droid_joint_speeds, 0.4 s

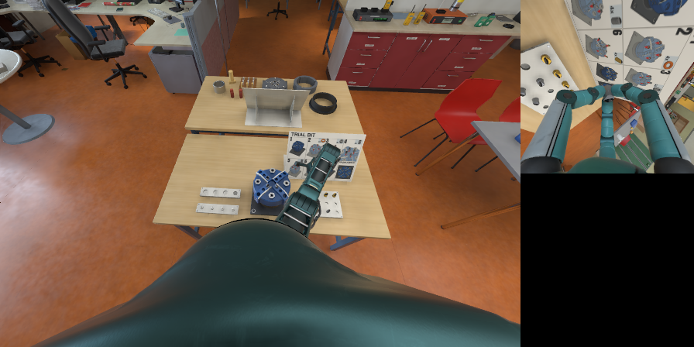R joints 37 37 57 8 -94 15, 556 -349 224, 47 -41 -78, 42 -67 61, 11, tips 0 -12 151, 14 8 152, -11 6 152. Torso joints 839. Camera 99 -7 959, 52 -5 -85, -9 -100 0

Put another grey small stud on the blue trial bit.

[-0.08, -0.03, 0.09, -0.23, -0.06, -0.59, 1.00, 0.000, 0.000, 0.000, 0.000, 0.000, 0.000, 0.000, 0.000, 0.000, 0.000]
